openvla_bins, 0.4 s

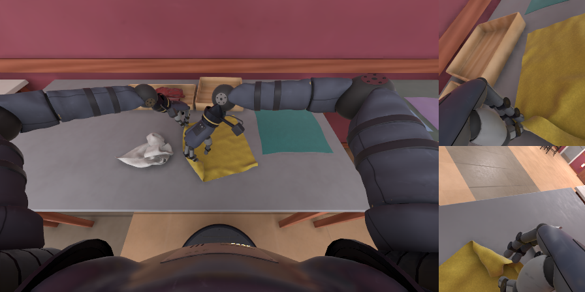R -69 31 534, -1 59 81, -86 41 -30, 28, tips 15 25 124, 24 68 126, 6 68 125, -10 40 66, -22 39 59. L -158 -104 669, 0 58 81, -64 62 -45, 0, tips 16 -36 125, 24 -48 125, 6 -48 124, -11 -43 56, -22 -42 51. Base. Head 0 54. Camera 523, 0 -58 -81

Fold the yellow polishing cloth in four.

122 139 135 128 110 106 97 128 126 128 128 130 128 128 130 128 128 128 128 128 128 128 128 128 128 128 128 128 0 128 128 128 128 128 128 128 128 128 128 128 128 128 128 128 128 128 128 128 128
